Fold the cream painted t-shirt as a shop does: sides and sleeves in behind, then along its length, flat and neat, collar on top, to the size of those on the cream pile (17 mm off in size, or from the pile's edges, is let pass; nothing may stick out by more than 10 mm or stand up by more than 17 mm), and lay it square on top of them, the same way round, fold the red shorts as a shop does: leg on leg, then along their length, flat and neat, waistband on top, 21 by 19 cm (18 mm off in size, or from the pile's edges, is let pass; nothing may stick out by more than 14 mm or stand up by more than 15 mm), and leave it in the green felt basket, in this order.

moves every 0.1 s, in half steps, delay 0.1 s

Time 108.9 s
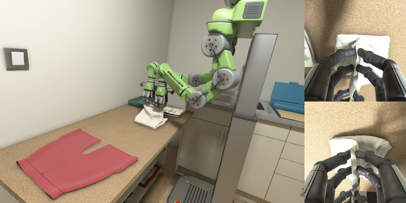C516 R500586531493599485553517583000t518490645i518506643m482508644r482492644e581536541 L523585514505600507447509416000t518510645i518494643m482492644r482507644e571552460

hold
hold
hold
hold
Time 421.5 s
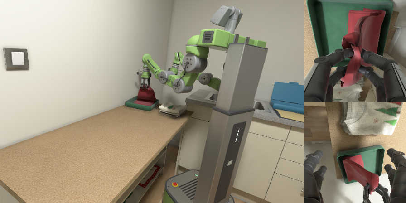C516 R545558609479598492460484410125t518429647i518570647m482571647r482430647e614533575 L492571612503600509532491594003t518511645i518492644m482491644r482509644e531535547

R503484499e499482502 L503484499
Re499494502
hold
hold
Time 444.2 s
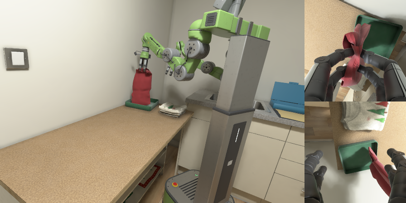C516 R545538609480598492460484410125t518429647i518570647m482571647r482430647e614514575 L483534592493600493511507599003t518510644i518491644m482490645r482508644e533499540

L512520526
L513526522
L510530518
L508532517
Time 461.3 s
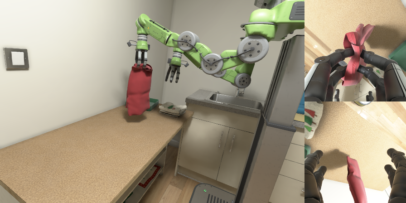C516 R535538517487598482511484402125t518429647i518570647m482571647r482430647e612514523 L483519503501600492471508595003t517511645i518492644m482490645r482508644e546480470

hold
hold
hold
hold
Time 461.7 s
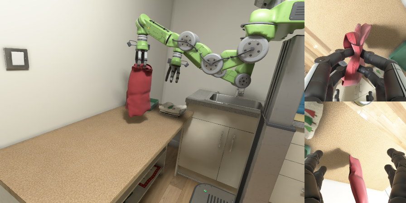C516 R535538517487598482511484402125t518429647i518570647m482571647r482430647e612514523 L483519503501600492471508595003t517511645i518492644m482490645r482508644e546480470

L503498496
L499498494500502500500
L494500489
L491500484
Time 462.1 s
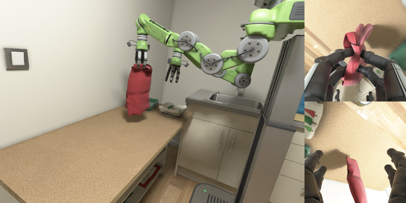C516 R535538517487598482511484402125t518429647i518570647m482571647r482430647e612514523 L482519503501600491472508596003t517511645i518492644m482490645r482508644e545480470

L486502478
L481504474501502502500
L478504467
L475506461
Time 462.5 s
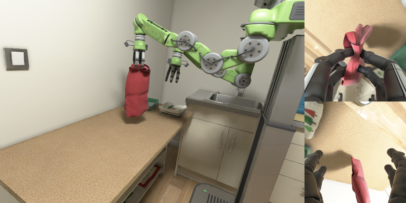C516 R535538517487598482511484402125t518429647i518570647m482571647r482430647e612514523 L478521498501600492473508596003t517511645i518492644m482490645r482508644e543481467

L473506453502502499500
L471506450
L470506441
L474508435501500502500
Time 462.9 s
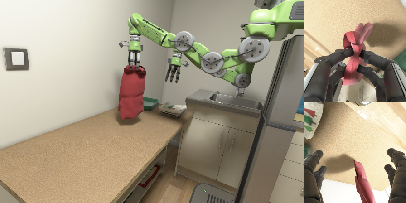C516 R535538517487598482511484402125t518429647i518570647m482571647r482430647e612514523 L472522489501600493474507596003t517511645i518492644m482490645r482508644e539482462

L481510426501502502500
L487510421e488522461
Re496498500 L493510415500502500500e491524457
L495512410
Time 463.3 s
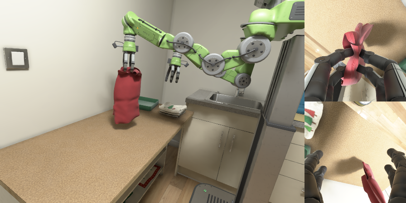C516 R535538517487598482511484402125t518429647i518570647m482571647r482430647e612514523 L467525473501600493475507597003t517511645i518492644m482490645r482508644e537486454

L495510407499500498500
L500512407499500498500
L503508408500502500500
L508508409
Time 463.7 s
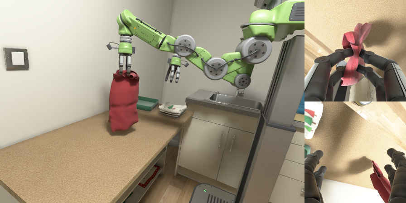C516 R535538517487598482511484402125t518429647i518570647m482571647r482430647e612514523 L466528454501600494476507597003t517511645i518492644m482490645r482508644e538488444

L516506412500502500500
L526504418500504500500
L533504423500504500500
L537502430502504499500
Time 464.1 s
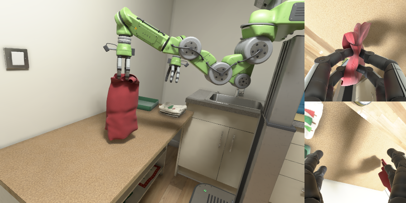C516 R535538517487598482511484402125t518429647i518570647m482571647r482430647e612514523 L469529436500600494479506598003t517511645i518492644m482490645r482508644e543491435

L537502439
L534502445
L532504453
L531504461
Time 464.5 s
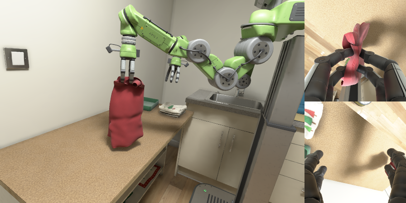C516 R535538517487598482511484402125t518429647i518570647m482571647r482430647e612514523 L475531423500600495480505598003t517511645i518492644m482490645r482508644e549493429

L529502469
L527502474
L524500480
L521500484
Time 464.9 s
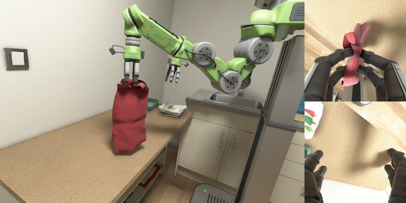C516 R535538517487598482511484402125t518429647i518570647m482571647r482430647e612514523 L480532416501600495480505598003t517511645i518492644m482490645r482508644e553495427

L515498490
L512500496
L505500502
L504500507
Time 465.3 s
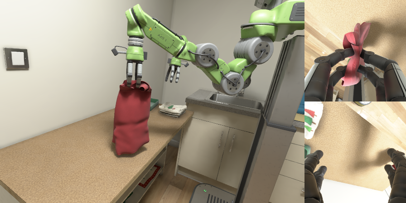C516 R535538517487598482511484402125t518429647i518570647m482571647r482430647e612514523 L483532414501600495480505598003t517511645i518492644m482490645r482508644e554496426

L503502514
L504506520
L506512528
L506514533
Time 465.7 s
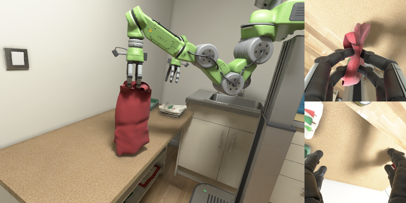C516 R535538517487598482511484402125t518429647i518570647m482571647r482430647e612514523 L483534418501600495480505598003t517511645i518492644m482490645r482508644e555497428

L505520538
L503526544500502500500
L505532547500504500500
L506538549500506500500
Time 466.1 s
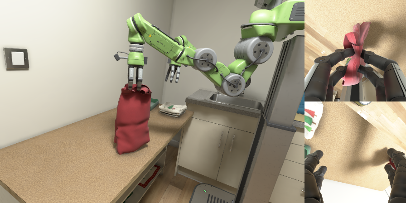C516 R535538517487598482511484402125t518429647i518570647m482571647r482430647e612514523 L483539426501600495481506598003t517511645i518492644m482490645r482508644e555502432

L504542550497508499500
L503542548497508499500
L503540548498508501500
L504540550501506502500e506522520
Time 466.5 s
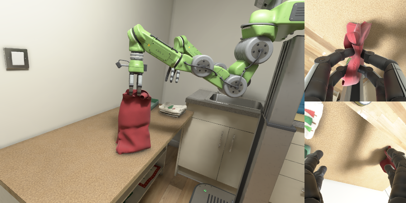C516 R535538517487598482511484402125t518429647i518570647m482571647r482430647e612514523 L483548435501600493486507599003t518511645i518492644m482490645r482508644e556510436

L502540551501506502500e504518520
L501536552500506500500
L503538553500508500500
L502536551501506502500
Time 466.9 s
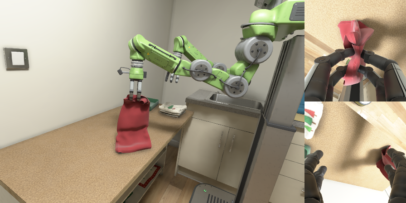C516 R536538517487598482511484402125t518429647i518570647m482571647r482430647e612514523 L483556446501600493491507599003t518511645i518492644m482490645r482508644e556514440

L503538553501506502500
L502534554501506502500
L502534554500506500500
L502536551500504500500
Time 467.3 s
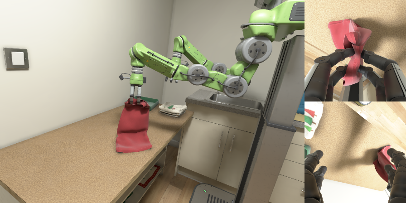C516 R535538517487598482511484402125t518429647i518570647m482571647r482430647e612514523 L482563455500600493495507600003t518511645i518492644m482490645r482508644e556518444

L502536551501504502500
L502538551503504501500
L502536554503504501500
L501536552
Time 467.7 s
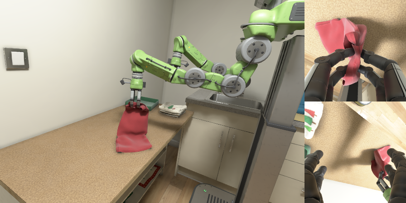C516 R535538517487598482511484402125t518429647i518570647m482571647r482430647e612514523 L482572467501600493498507600003t518511645i518492644m482490645r482508644e555523450

L502536551501504502500
L502536551503504501500
L503536553
L501536552504502503500
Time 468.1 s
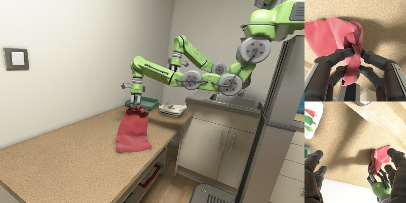C516 R535538517487598482511484402125t518429647i518570647m482571647r482430647e612514523 L482580477501600494500506600003t518511645i518492644m482490645r482508644e554526453

L502536551504502503500
L502536551503502501500
L502536551504502500500
L501536552505504502500
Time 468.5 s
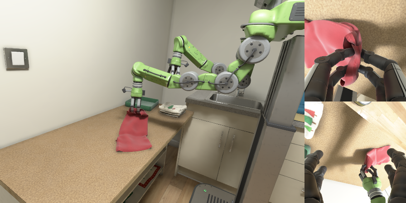C516 R535538517487598482511484402125t518429647i518570647m482571647r482430647e612514523 L482589489501600495502505600003t518511645i518492644m482490645r482508644e551528460

L502536551505504502500
L503534553505502502500
L502534551507502501500
L501534552508502502500
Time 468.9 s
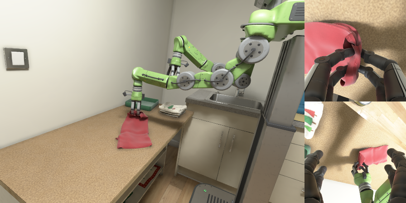C516 R535538517487598482511484402125t518429647i518570647m482571647r482430647e612514523 L482596498501600498503502600003t518511645i518492644m482490645r482508644e550528463

L501532547508500502500
L501530545509500500500
L502526538509500500500
L501522531508500502500
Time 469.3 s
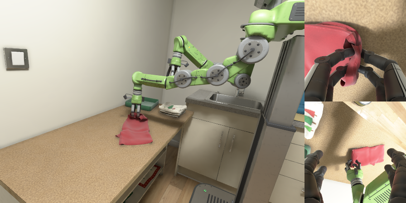C516 R535538517487598482511484402125t518429647i518570647m482571647r482430647e612514523 L481604510501600503504497600003t518511645i518492644m482490645r482508644e546525469

L502518524508500502500
L503512519507500501500
L504506512
L504502507503500501500
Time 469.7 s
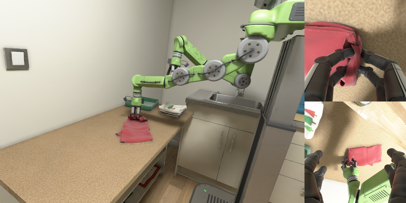C516 R535538517487598482511484402125t518429647i518570647m482571647r482430647e612514523 L481608515501600508504492600003t518511645i518492644m482490645r482508644e544523471

L504500503
L504498500503502501500
hold
L504498498
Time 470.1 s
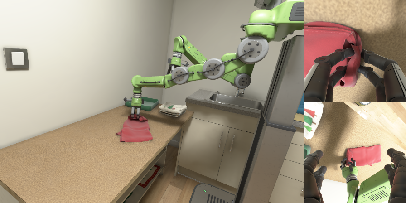C516 R535538517487598482511484402125t518429647i518570647m482571647r482430647e612514523 L481608515500600509505491599003t518511645i518492644m482490644r482508644e545524471

hold
hold
hold
hold
L505496497
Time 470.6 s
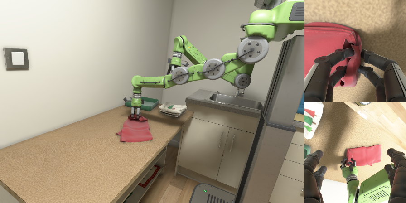C516 R535538517487598482511484402125t518429647i518570647m482571647r482430647e612514523 L481608515501600509505491599003t518511645i518492644m482490644r482508644e544523471

hold
L505496497
hold
hold
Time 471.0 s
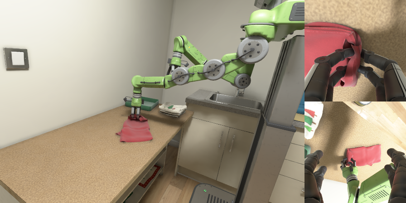C516 R535538517487598482511484402125t518429647i518570647m482571647r482430647e612514523 L481608515500600509505491599003t518511645i518492644m482490644r482508644e545524471

L505496502501500502500t500480490i500527484m500529483r500472484
R504500503t500502500m500499500r500501500 L506494506505500504500t500490495i500516492m500518491r500484492
R505502504t500501500i500499500 L506494506506498506500t500509500i500492500m500494499r500507500
R506502506503498501500t500502500i500498500m500498500r500502500 L506496506507498505500t500523502i500475503m500477502r500525503
R505504509t500505501i500493502m500493502r500507502 L506498506506500503500t501525502i500471503m500473502r500528502
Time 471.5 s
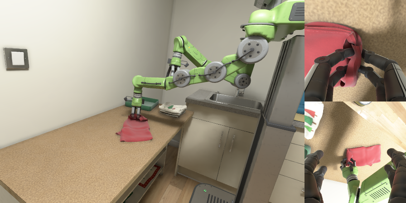C516 R536539518487598482511484402123t518431647i518570647m482570647r482431647e612514523 L481608516498599512504489599009t518515645i518490644m482488644r482511644e548529470

R506506511504498500500t500501500i500499500m500498500r500501500 L506500506505500504500i500476502m500476502r500525501
R505508513t500503501i500494502m500493502r500506502 L505500509505498504500t500506500i500490500m500490500r500510500
R506508515504498500500t500510502i500483503m500483503r500517503 L504500512507498505500m500498500r500502500
R506510520504496500500t500502499i500499499m500499499r500501499 L503498514507498505500
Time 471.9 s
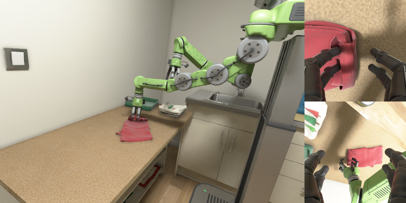C516 R536540520487598485513486402115t518434648i518565648m482564648r482435648e613515523 L481608518495599515504485599057t519536647i518464646m482463646r482537646e550532469

R507512521506496499500t500503500i500496500m500495500r500504500 L506498515506498506500i500501500
R508514523506496499500t500496498i500508497m500507497r500492497 L506498520505498504500m500501500r500499500
R509514525506496499500t500502499i500501498m500500498r500499498 L506500520505496504500
R508514527506494499500t500503499 L506498520507496505500
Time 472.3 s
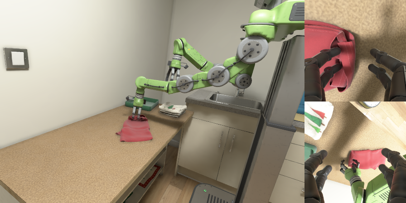C516 R537543525488599488516490402108t518437647i518561648m482560648r482439648e614516524 L482608522491598519503481598056t518536647i518464646m482464646r482536646e552534469

R508516527506494499500t500506499i500498499m500497499r500502499 L506500520507496505500
R508516527506494499500t500504500i500496500m500497500r500504500 L504496520506496506500
R507516526506494499500t500504500i500496500m500495500r500505500 L506496520505496504500
R507516526505492497500i500495500r500505500 L506496520
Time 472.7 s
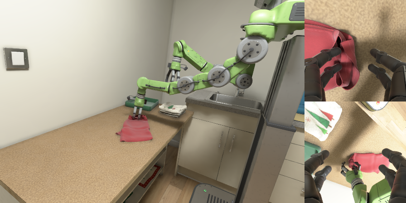C516 R538546530489599491519494402101t518443646i518560647m482557646r482441647e614516525 L482608526488597523501477597055t518536647i518465646m482464646r482536646e554535469

R507516526505492497500t500502500i500496500m500495500r500505500 L504498520503498501500
R508516527506492499500t500502500i500495500m500495500r500505500 L503498519
R508516527506492499500t500505500i500495500m500494500r500505500 L504498516500498500500
R508516527504492498500t500508500i500495500m500495500r500505500 L505498513500498500500
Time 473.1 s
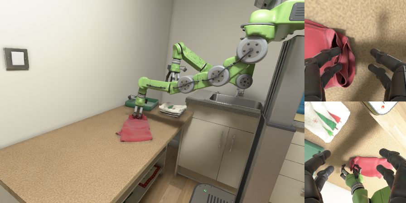C516 R539550536491599495526497403092t518446646i518554647m482551646r482447647e615518527 L482608531486596524500476597055t518536647i518465646m482464646r482536646e553534472

R509516525504492498500t500505500i500495500m500494500r500505500 L504496512
R509516525504492498500t500507500i500495500m500495500r500505500 L504498507501498502500
R507516526505492497500t500507500i500493500m500495500r500505500 L503498505
R507516526504490498500t500508500i500495500m500495500r500505500 L503498505500498500500
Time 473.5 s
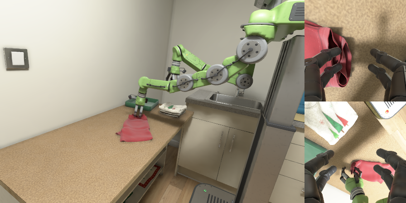C516 R540553541493600497531499405080t518453647i518548647m482546646r482452647e616519528 L483607533486596524498476597055t518536647i518465646m482464646r482536646e553533473

R507516526504488498500t500507500i500493500m500495500r500505500
R507516526503490496500t500504500m500495500r500505500 L504490503498500501500
R506514524503490496500t500504500i500493500m500495500r500507500 L504482503496500500500
R505514522503490496500t500505500m500495500r500505500 L503470501496500500500
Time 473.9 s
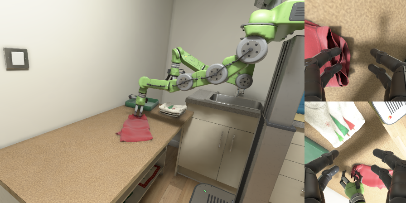C516 R542557547496600498538500408063t518462647i518541647m482540646r482459647e615519530 L483607534485596523498477597055t518536647i518465646m482464646r482536646e553531474

R507512521503490496500i500495500m500495500r500505500 L503462496493500499500
R505510518503490496500t500505500i500495500m500495500r500505500 L504452486491500500500
R506508515501492497500t500505500i500495500m500495500r500505500 L503442480488500499500
R505508513501494497500i500495500m500495500r500505500 L504438466486500499500
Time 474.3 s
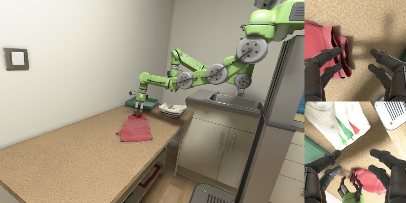C516 R542560552498600499545500411051t518467647i518535647m482534646r482465647e615519532 L483599533485597518498482598055t518536647i518465646m482464646r482536646e554530475

R504508512502494499500t500503500i500495500m500495500r500505500 L502434458486500499500
R503506510502494499500i500497500m500498500r500503500 L503440451486500499500
R503502505t500508498i500489498m500490498r500511498 L501448452488500499500
R504500503500498500500t500501500i500498500m500498500r500502500 L503464460491500500500
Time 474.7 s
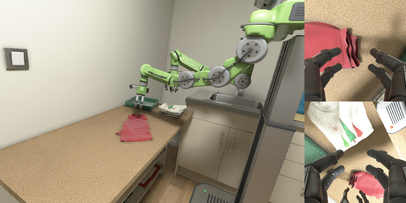C516 R543562554500600500548500413043t518471647i518530647m482530646r482470647e614519532 L483586524486599509498491600055t518536647i518465646m482464646r482536646e555529472

R503500501t500506499i500491498m500492498r500508498 L503476471495500498500
R503500501t500497501i500503501m500503501r500498501 L502488483
hold
Rr500496501
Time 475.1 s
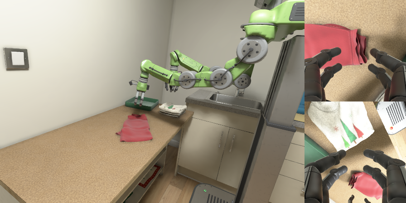C516 R543562555500600500549500413034t518475646i518525646m482525646r482475646e614519533 L483582520486599506498493600055t518536647i518465646m482464646r482536646e555528471

hold
L504498498
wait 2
R503498496
hold
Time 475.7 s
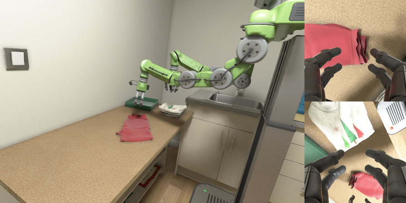C516 R543562555500600500549500413039t518472647i518528647m482528646r482472647e614519532 L483582519486599506498494600055t518536647i518465646m482464646r482536646e555528471

hold
hold
B500502499
B501507496
B502514491
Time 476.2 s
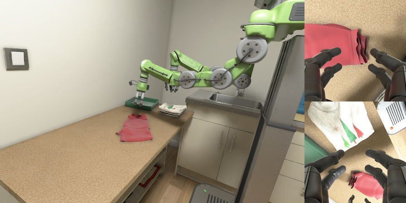C516 R543562555500600500549500413039t518472647i518528647m482528646r482472647e614519532 L483582520486599506498494600055t518536647i518465646m482464646r482536646e554528470

B503522485
L499500494500500500500 B503530480
B505538475
B506544471
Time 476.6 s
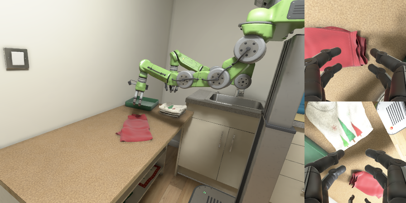C516 R541562552500600499545500411039t518472647i518528647m482528646r482472647e611519524 L480582519486599506502494600055t518536647i518465646m482464646r482536646e548528466

B507550467
B508555464
B509560461
B509563459
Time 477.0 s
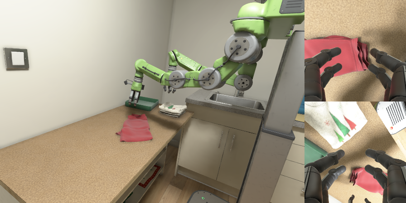C516 R537562544500600500536500407039t518472647i518528647m482528646r482472647e603519510 L473582518487599507512494599055t518536647i518465646m482464646r482536646e535528459

B510566456
B510568455
B511569454
B511569455
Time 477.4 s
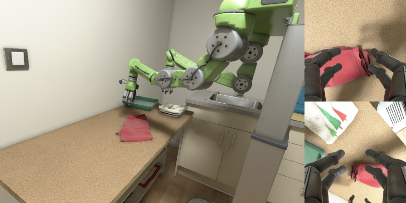C516 R531562536500600500524500403039t518472647i518528647m482528646r482472647e592519493 L464582518488599509524494597055t518536647i518465646m482464646r482536646e517528452

B511568455
B510567456
B509564458
B509560460
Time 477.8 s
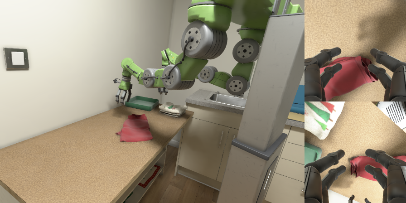C516 R523562528500600500511500401039t518472647i518528647m482528646r482472647e578519479 L454582519489599510537494593055t518536647i518465646m482464646r482536646e499528446

B508556463
B507551466
B506545470
B506538474
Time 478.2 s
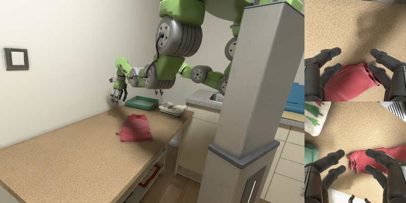C516 R516562523500600500502500400039t518472647i518528647m482528646r482472647e569519470 L447582521490599511545494589055t518536647i518465646m482464646r482536646e488528444

B504532479
B503525484
B502517489
hold
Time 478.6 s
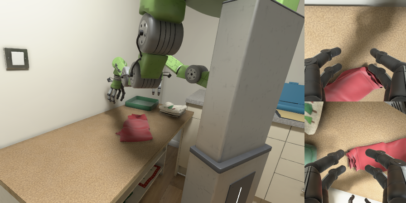C516 R512562521500600500495500400039t518472647i518528647m482528646r482472647e561519464 L443582523491599512551494586055t518536647i518465646m482464646r482536646e477528444

hold
hold
hold
hold
